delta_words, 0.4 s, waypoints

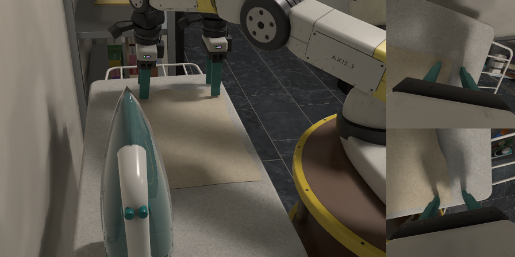R 58 513 1081, 0 100 -1, -15 1 99, 65. L -130 506 1050, -12 98 16, -14 -18 97, 55. Camera 1411, 0 52 86, 100 -1 0

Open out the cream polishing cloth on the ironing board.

R left 10 up 44 away 8 cw 4 open 11 L right 1 up 45 near 8 tipaway 2 ccw 4 tipleft 1 open 23
